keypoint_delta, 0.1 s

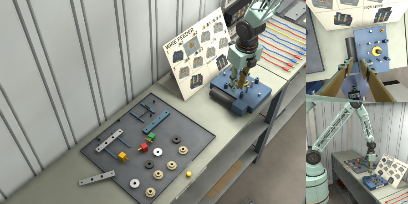R 357 1193 1116, 0 100 1, 87 -1 49, 34. Base. Camera 2099, -2 76 65, 100 3 0

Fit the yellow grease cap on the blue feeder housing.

R468505449501500498500500499 B500500500
